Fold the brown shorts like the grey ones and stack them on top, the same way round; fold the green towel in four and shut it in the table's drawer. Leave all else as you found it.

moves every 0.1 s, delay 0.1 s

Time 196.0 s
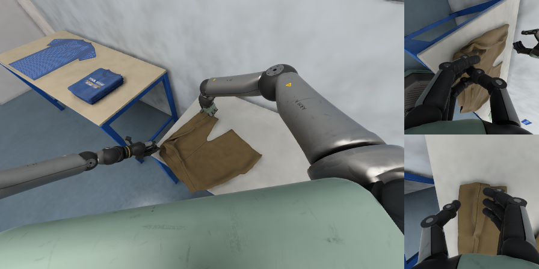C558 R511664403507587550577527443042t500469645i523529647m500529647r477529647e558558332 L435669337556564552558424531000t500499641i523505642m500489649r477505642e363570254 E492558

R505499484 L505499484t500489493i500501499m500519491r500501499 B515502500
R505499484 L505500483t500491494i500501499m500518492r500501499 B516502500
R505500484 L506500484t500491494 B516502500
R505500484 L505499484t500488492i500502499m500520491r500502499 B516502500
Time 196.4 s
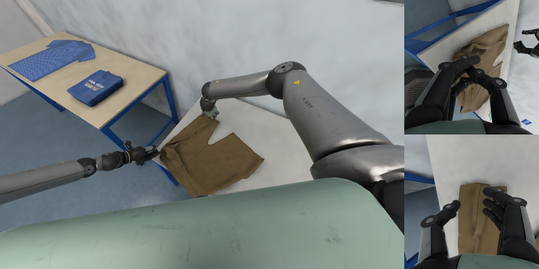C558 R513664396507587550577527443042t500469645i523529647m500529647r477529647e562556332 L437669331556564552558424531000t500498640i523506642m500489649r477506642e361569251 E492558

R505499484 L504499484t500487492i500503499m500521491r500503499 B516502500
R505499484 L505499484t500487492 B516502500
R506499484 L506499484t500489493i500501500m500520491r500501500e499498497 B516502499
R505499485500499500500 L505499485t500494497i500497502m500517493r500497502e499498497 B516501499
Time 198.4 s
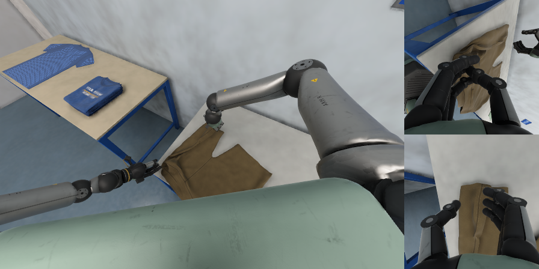C558 R517664377506587550578527443042t500469645i523529647m500529647r477529647e572555331 L441670311557564552558424531000t500498640i523505643m500489649r477506643e359567242 E492558

R501499499 Lt500495497i500499500m500516493r500499500
Lt500496498i500498501r500498501
Lt500494497i500499500m500517493r500499501
Lt500492495i500501499m500518492r500501499
Lt500493496m500517493r500501500
Lm500517492r500501499
Lt500490494i500502499m500519491r500502499
Lt500491495i500501500m500519492r500501499
Lt500490494r500501499
Rt500497500i500502500m500502500r500503500 L501499499499499500500t500493496i500498501m500517493r500498501
R501499499499500500500 L501497500497497500500t500509502i500484504m500502497r500484504
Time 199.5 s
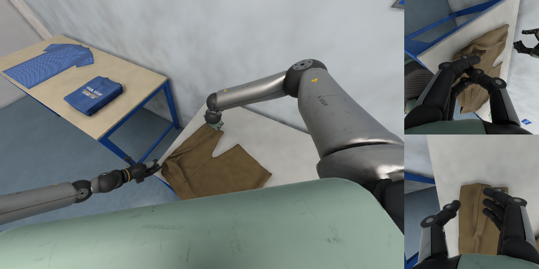C558 R517664377506587550578527443042t500469645i523529647m500529647r477529647e572555331 L441670311556564552558424531000t500497640i523506642m500489649r477506641e359567242 E492558

R501499499498500501500 L502495500496495500500t500529505i500470505m500482499r500469506
R500499500498500501500 L502495500495494500500t500541505i500460504m500476498r500459504
R501499500498501500500m500501500 L502495501494494500500m500479499
R500499500497501500500 L502495501493494500500i500481500m500485499
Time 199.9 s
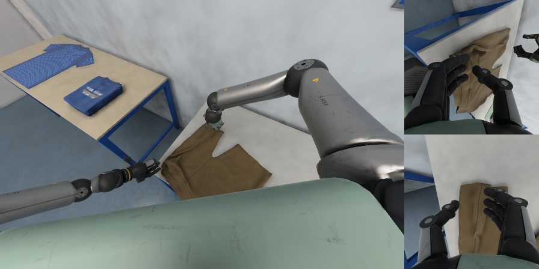C558 R517664377506588547577526442046t500467645i523531647m500531647r477532647e572555332 L442668312553568551555427540032t500523645i523475647m500473648r477475647e359566242 E492558

R500500500497500501500 L502495501493493500500m500492499
R501500500497500501500 L502495501492492500500
R501499500497501501500 L503494501492491500500
R501499500497501501500 L503494501492491500500
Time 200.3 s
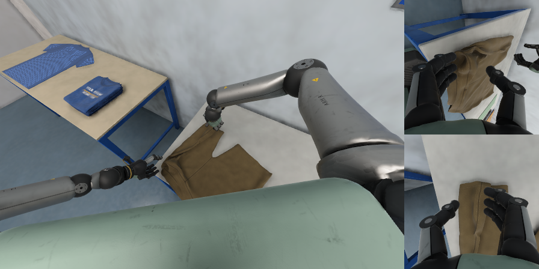C558 R517664377506590543577524440047t500467645i523531647m500532647r477532647e572554331 L442666312547573549549432555058t500538645i523463647m500463647r477462647e359565243 E492558

R500499500497500501500 L503495501491491500500
R500500500497500501500 L502495502490490500500
R501500500497501501500 L503495502490490500500
R501500500496501500500 L504496502490490500500
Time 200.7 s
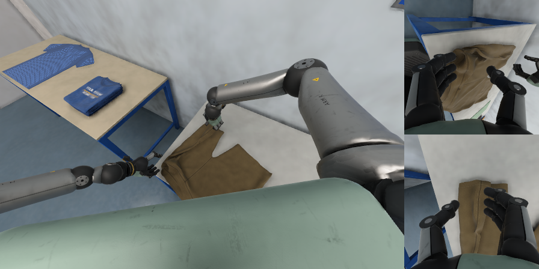C558 R517664378505592539576522439047t500467645i523531647m500532647r477532647e572554332 L442665313540580544540441570059t500539645i523463647m500462647r477462647e359565247 E492558

R500500501496500500500 L504496503489490500500
R500500500496500501500 L503496503489489500500
R500500500496501501500 L503496502489489500500
R501499501496501501500 L503497503489488500500
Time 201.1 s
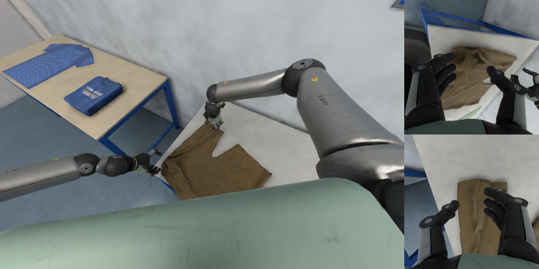C558 R517665378504594533575519437047t500467645i523531647m500532647r477532647e571555332 L443663314534586537527453584059t500539645i523463647m500462647r477462647e361565253 E492558

R500500500496500501500 L503498503489488500500
R500500501496501501500 L503498504488488500500
R500501501495501501500 L503498503489488500500e510498526
R500501501495501501500 L504498503491487501500
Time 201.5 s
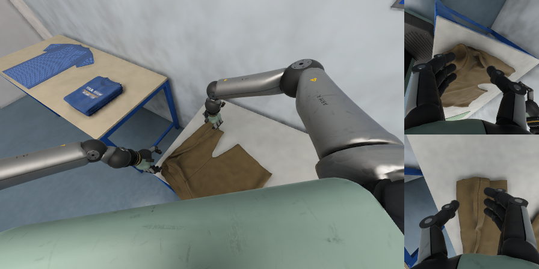C558 R516665379503596527574515435047t500467645i523531647m500532647r477532647e570555332 L444663316528592528510469594059t500539645i523463647m500462647r477462647e364565263 E492558

R500501500496501501500 L503499503493486503500
R500500500496501501500 L503500503494486503500
R501501501496501501500 L504501503494486503500
R501502501496501501500 L504501504494486503500
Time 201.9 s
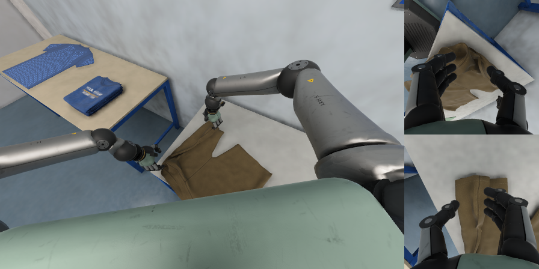C558 R516666379502598520573512433047t500467645i523531647m500532647r477532647e568556332 L445663317520595523491479597059t500539645i523463647m500462647r477462647e369566271 E492558

R500502501496501501500 L504501505494486502500
R500502501496501500500 L504502504494487502500
R500502500496501500500 L504502503494487503500
R500503500496501501500 L503502503494487503500
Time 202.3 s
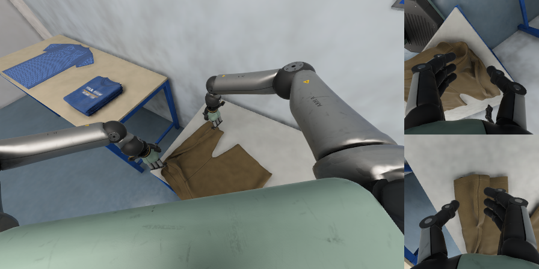C558 R515667380502599514572509431047t500467645i523531647m500532647r477532647e566557332 L446664319513597518474486596059t500539645i523463647m500462647r477462647e373567278 E492558

R500502501497501501500 L503502504495488502500
R500502501497501501500 L504503503495488502500
R500502500497501500500 L504503503495488502500
R501503500497501500500 L503503503495489502500
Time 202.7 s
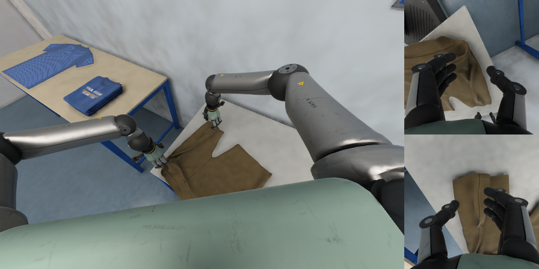C558 R515668381501600508571505430047t500467645i523531647m500532647r477532647e562559332 L447665321506599511454493589059t500539645i523463647m500462647r477462647e380569286 E492558

R500503500497501501500 L503503503495490502500
R500502501497501501500 L503503503496491502500
R500502501497501500500 L503503503497492502500
R501502500498501500500 L502503502497492501500
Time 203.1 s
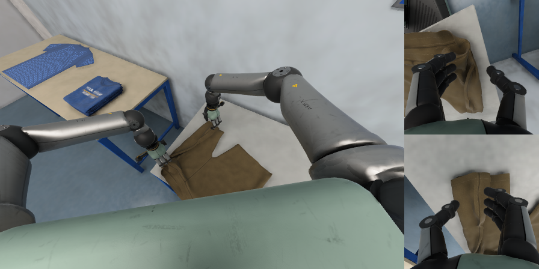C558 R515670381500600503570502429047t500467645i523531647m500532647r477532647e558560331 L448667323502600505442497581059t500539645i523463647m500462647r477462647e385570290 E492558

R500501499498500501500 L502502502497492501500e510499509
R501501499498500501500 L502502502497493501500
R501501500 L503502502498495501500e509497509
hold
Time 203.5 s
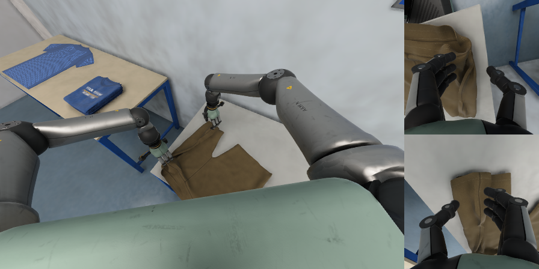C558 R515671382500600500570501428047t500467645i523531647m500532647r477532647e556562331 L449669324501600501433500574059t500539645i523463647m500462647r477462647e388570293 E492558

R500499498
R500498498500501500500 L500499498500500500500
hold
L500499499
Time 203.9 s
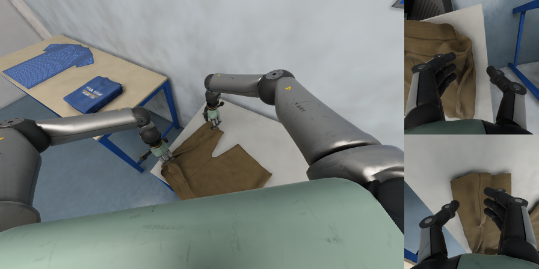C558 R515671382499600500569500428047t500467645i523531647m500532647r477532647e556562331 L449669324500600500432500573059t500539645i523463647m500462647r477462647e388569294 E492558

hold
hold
L500499500
hold
L500499499
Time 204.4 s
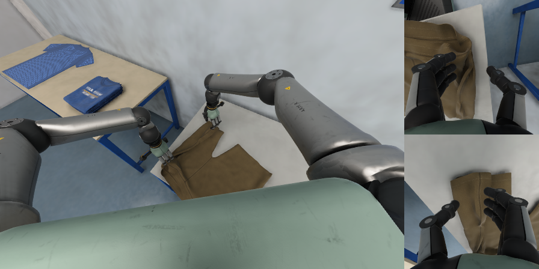C558 R514671382500600500569500428047t500467645i523531647m500532647r477532647e556562331 L448669324500600500432500573059t500539645i523463647m500462647r477462647e388569294 E492558

hold
hold
R501502499 L501503499
R501505499 L501506499
R501507498 L501508500
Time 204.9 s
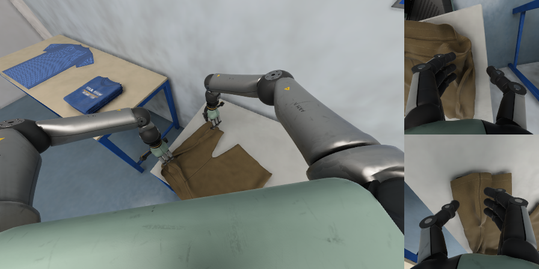C558 R515672382500600500569500428047t500467645i523531647m500532647r477532647e556562331 L448670324500600500432500573059t500539645i523463647m500462647r477462647e388569294 E492558

R501507498500499500500 L501509500
R501508499 L502511500
R501509499 L502512500
R500510498500500499500 L502513500
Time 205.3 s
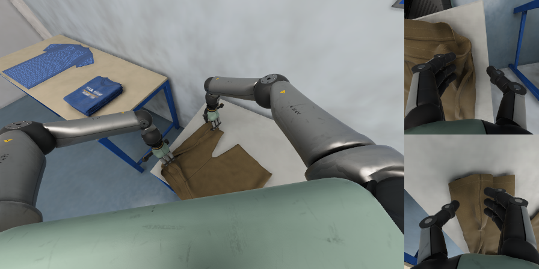C558 R515677382500600500570500428047t500467645i523531647m500532647r477532647e553565330 L449675325500600500432500574059t500539645i523463647m500462647r477462647e390573294 E492558

R501509498 L502512500
R501508498 L502511499500500500500
R501508498 L502511499
R501506498 L501509500
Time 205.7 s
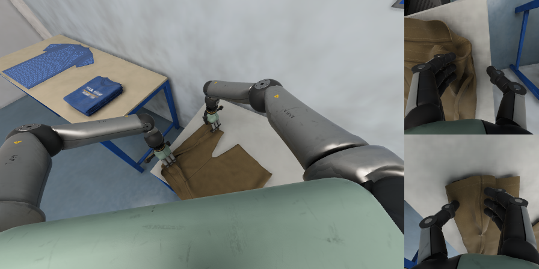C558 R515681382500600500570499428047t500467645i523531647m500532647r477532647e550569329 L450681325500600500432500573059t500539645i523463647m500462647r477462647e392576294 E492558

R501504499 L501506500
R501502499 L501504499
R500501498
hold
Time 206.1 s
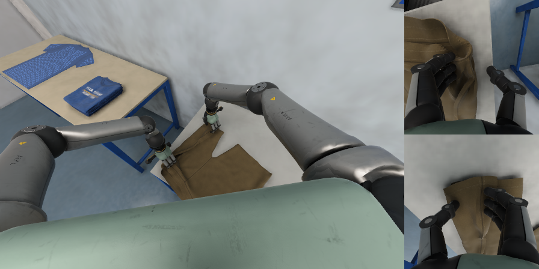C558 R515682382500600500570500428047t500467645i523531647m500532647r477532647e549570328 L450683325500600500432500573059t500539645i523462647m500462647r477462647e393577294 E492558

R501499498
hold
R501499498
R501500498
R501501498 L500501499i500501500
R501501498
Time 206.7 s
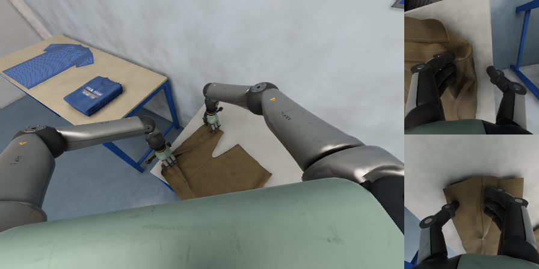C558 R515683382500600500570500428047t500467645i523531647m500532647r477532646e549570328 L450683325500600500432500573059t500539645i523462647m500462647r477462647e393577294 E492558

R501501498 Li500502500
Ri500501500
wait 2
Rt500504500i500496500m500496500r500497500 Lt500496500i500504500m500504500r500504500
R501500498t500505500i500495500m500495500r500495500 Lt500495500i500505500m500505500r500505500
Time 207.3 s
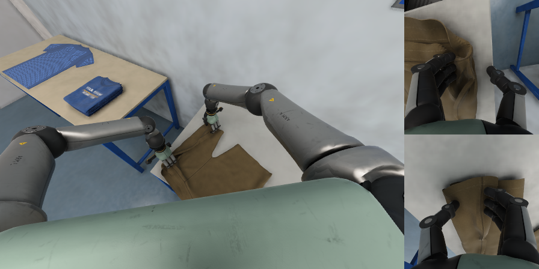C558 R515683382501600500570499428046t500467645i523531647m500531647r477531646e548571328 L450683325500600500432500573058t500539645i523462647m500463647r477463647e393577294 E492558

Rt500505500i500495500 Lt500495500i500505500m500505500r500505500
R501501499t500506500i500495500m500495500r500495500 Lt500495500i500505500m500505500r500505500
Rt500506500i500495500m500495500r500495500 Lt500495500i500505500m500505500r500505500
R500500499t500506500i500495500m500495500r500495500 Lt500495500i500505500m500505500r500505500
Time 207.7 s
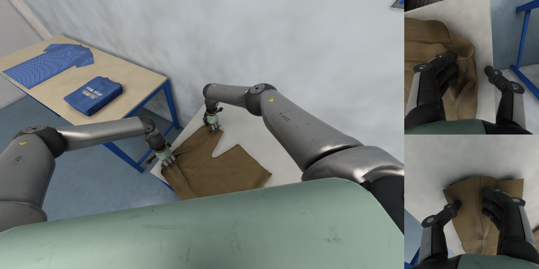C558 R515683382501600500570499428036t500473645i523526647m500526647r477526647e548571328 L450683325500600500432500573047t500533645i523466647m500468647r477469647e393577294 E492558

Rt500506500i500495500m500495500r500495500 Lt500494500i500505500m500505500r500505500
Rt500506500i500495500m500495500r500495500 Lt500494500i500505500m500505500r500506500
Rt500506500i500495500m500495500r500495500 Lt500494500i500506500m500506500r500506500
Rt500506499i500495500m500495500r500495500 Lt500494500i500506500m500506500r500506500
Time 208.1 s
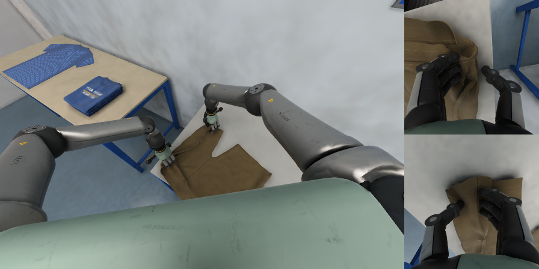C558 R515683382501600500570499428025t500478645i523521647m500521646r477522647e548571328 L450683325500600500432500573036t500527645i523471647m500474647r477475647e393577294 E492558

Rt500506499i500495500m500495500r500495500 Lt500494500i500506500m500506500r500506500
Rt500506500i500495500m500495500r500495500 Lt500494500i500506500m500506500r500506500
Ri500495500m500495500r500495500 Lt500494500i500506500m500506500r500506500
Rt500505500i500495500m500495500r500494500 Lt500494500i500506500m500506500r500506500
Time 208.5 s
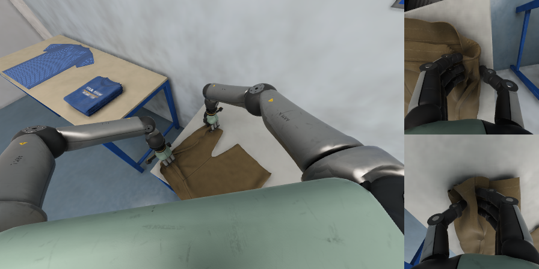C558 R515683382501600500570499428016t500483646i523516647m500517647r477517647e548571328 L450683325500600500432500573023t500521645i523476647m500480647r477481647e393577294 E492558

Rt500506500i500495500m500495500r500494500 L501500500t500494500i500506500m500506500r500506500
R501500498t500507500i500494500m500494500r500494500 L501501500t500494500i500506500m500506500r500506500
Rt500507499i500494500m500494500r500493499 Lt500494500i500506500m500506500r500506500
Rt500502498i500494499m500493499r500493499 Lt500494500i500506500m500506500r500506500
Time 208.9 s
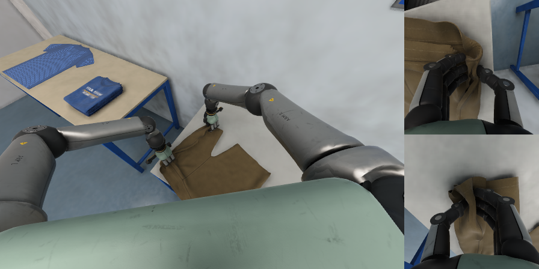C558 R515683382501600500570499428011t500485647i523511647m500514648r477513648e548570328 L450683325500600500432500573011t500515645i523482647m500486647r477488647e393577294 E492558

Ri500493499m500493499r500493499 Lt500494499i500506499m500506499r500506499
Rt500502498i500493499m500492499r500493499 Lt500494499i500507499m500507499r500506499
Rm500493499r500493499 Lt500494500m500506500r500506500
R500500499t500503499i500494500m500498499r500493499 Li500506500m500506500r500505500
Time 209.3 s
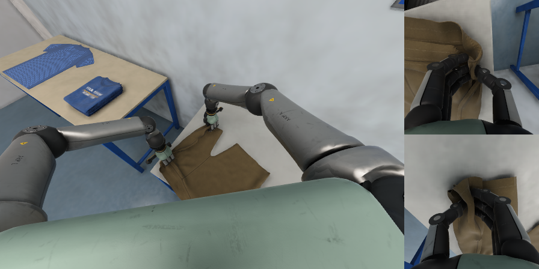C558 R515683382501600500570499428010t500483646i523506647m500510648r477509648e548570329 L450683325500600500432500573002t500510645i523487647m500491648r477494647e393577294 E492558

Ri500494500r500493499 L500501499t500499500i500506500m500507499r500506500
Ri500494499r500492499 Lm500504498
R501501499t500514494i500493496m500491497r500492496 Li500507499
Rt500526488i500488493m500485494r500487493 Li500507499
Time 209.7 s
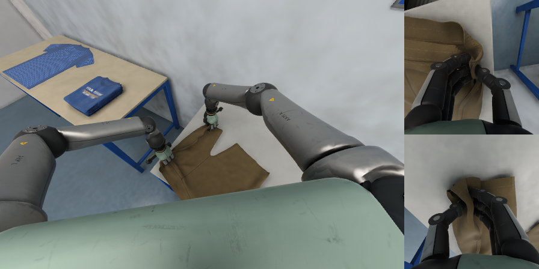C558 R515683382501600500570499428011t500482646i523504648m500510647r477506648e548570329 L450683325500600500432500573002t500512647i523490647m500492648r477497648e393577294 E492558

Rt500533481i500484491m500481492r500483490 L499501500i500507499
Rt500532482i500486492 Li500507499
Lt500491496i500504498m500505498r500504498
Lt500480490i500509495m500511495r500510495
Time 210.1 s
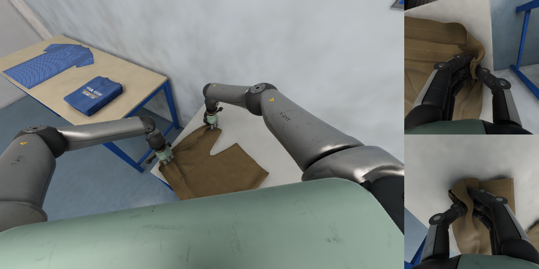C558 R515683382501600500570500428006t500484645i523501646m500509647r477503646e548570328 L450683326500600500432500573002t500512646i523494647m500492647r477499647e393577294 E492558

Lt500471482i500514492m500516492r500516491
Lt500469480i500515492m500518491r500516491
Lt500471482i500512494m500519491r500514492
hold
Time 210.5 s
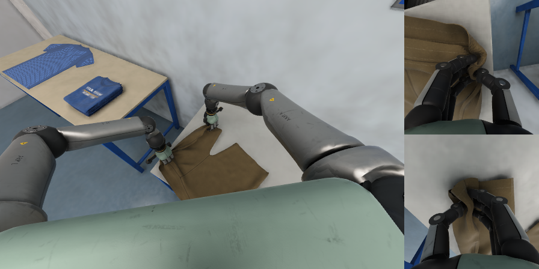C558 R515683382500600500570499428006t500484645i523502646m500509647r477503646e548570328 L450683326500600500432500573000t500507644i523503643m500490647r477503645e393577294 E492558

L500501498
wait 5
R501498499 L500499499
R501495499 L499496499
R501493499 L499493499
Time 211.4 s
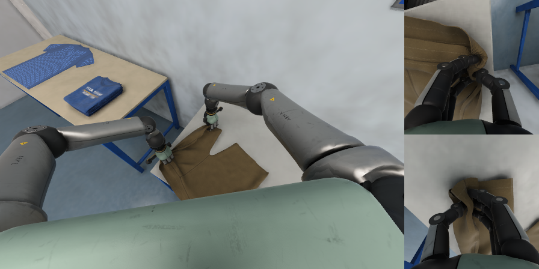C558 R514682382500600500570499428006t500485645i523501645m500508647r477503646e548570328 L450683325500600500432500573000t500507644i523504642m500490648r477503645e393577294 E492558

R501491498 L500491499i500505497
R502489498 L501490499
R502487499 L500489499
R501487499 L500489499
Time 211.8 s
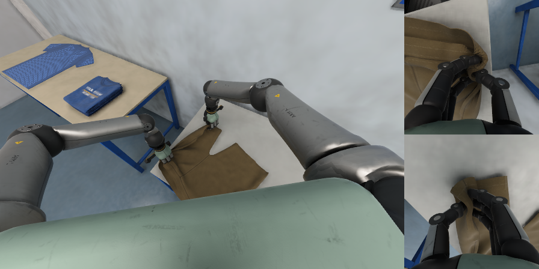C558 R515678382500600500570500428006t500485645i523501645m500508647r477503646e552566330 L450679325500600500432500574000t500506644i523506641m500489648r477504645e391575294 E492558

R501486498 L500488498
R502485498 L499488497
R502485498 L499488496
R502485497 L500488495
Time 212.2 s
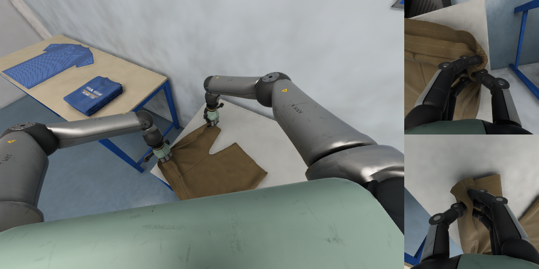C558 R515672381500600500570500428006t500485645i523501645m500508647r477503646e555562331 L449674324500600500432500573000t500506644i523507641m500489648r477504645e390573294 E492558

R503485497 L500488494
R503485496 L499488492500499501500i500502499e498491502
R503486496 L499489491e497489502
R504487497 L499490491e497489502
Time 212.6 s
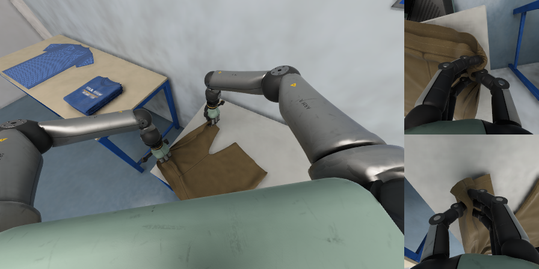C558 R515666380500600500570500428006t500485645i523501645m500508647r477503646e559558332 L449669322500600500432500573000t500506644i523507641m500489648r477504645e388569294 E492558

R504488497 L499491491e498490502
R504489498 L499492492
R504491498 L498494492
R504494499 L498496494
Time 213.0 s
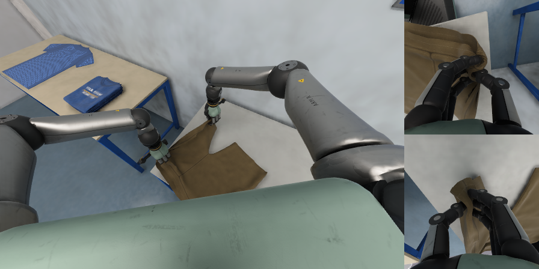C558 R516662379500600500570500428006t500485645i523501645m500508647r477503646e562555332 L449666319500600500432500573000t500506644i523507641m500489648r477503645e387566294 E492558

R504497500
R504499501501501500500
hold
hold
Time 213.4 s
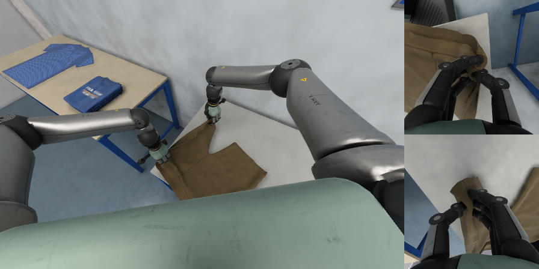C558 R516662379500600500570500428006t500485645i523501645m500508647r477503646e563555332 L449665319500600500432500573000t500506644i523507641m500489648r477503645e387566294 E492558

hold
R505502499 L499501497
R506505498 L500501497
R507508497 L501502497499500500500
R508510497 L501502497
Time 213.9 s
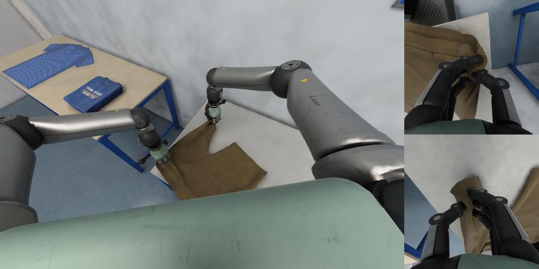C558 R516664378500600500570500428006t500485645i523501645m500508647r477503646e564556332 L450666319500600500432500573000t500506644i523507641m500489648r477503645e387566294 E492558

R508511496 L501501498
R507510496500501500500 L501501498
R506509497r500486493 L501501497
R506507497 L501501497
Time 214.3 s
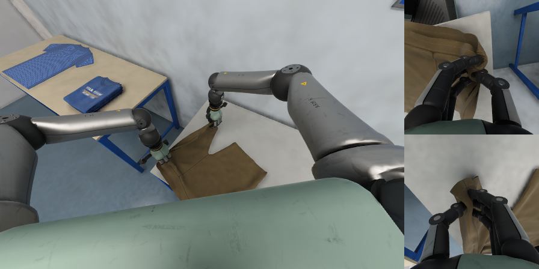C558 R518668376500600500569500428006t500485645i523501646m500508647r477503646e565559331 L451666319500600500432500573000t500506644i523507641m500489648r477503645e388566294 E492558

R505504498 L500501498
hold
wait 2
R500499499500500500500
hold
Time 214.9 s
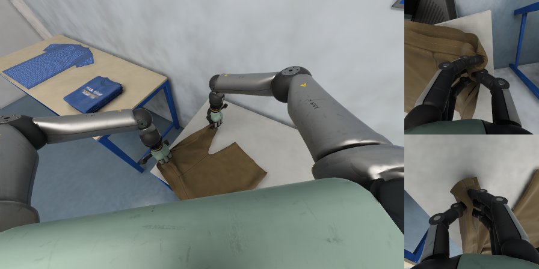C558 R519669376499600500569500428006t500485645i523501646m500508647r477503646e566559331 L451666319500600500432500573000t500506644i523507641m500489648r477503645e388567295 E492558

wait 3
Rt500525487i500492495m500488494r500492495
Rt500506496i500510500m500504499r500509500
Rt500487500i500520501m500517500r500520501
Rt500481500i500526501m500518500r500525501
